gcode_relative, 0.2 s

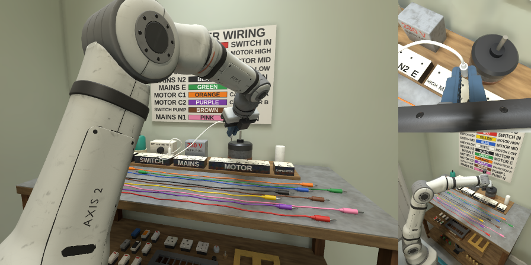R 673 -165 151, 68 29 -67, 49 -86 12, 10. Camera -55 -208 248, 97 22 -14, 22 -97 0

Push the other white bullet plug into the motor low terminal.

G91 G1 X0.8 Y-1.1 Z-15.3 A4.8 B0.9 C4.5 S0.1
